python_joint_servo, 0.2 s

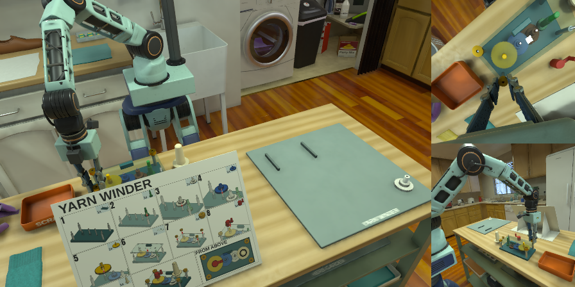R joints 57 48 40 87 -34 58 -169, 511 -286 92, 0 0 -100, 31 95 0, 23. Torso joints 380. Base. Camera 1272 -154 740, -75 25 -61, 36 93 -6
arm.servo_j([0.994, 0.840, 0.699, 1.520, -0.598, 1.005, -2.957])
arm.gripper.move(0.023)
torso.move(0.380)
base.move(0.000, 0.000, 0.000)

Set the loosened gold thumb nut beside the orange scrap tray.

arm.servo_j([0.991, 0.836, 0.697, 1.520, -0.599, 1.007, -2.953])
arm.gripper.move(0.014)
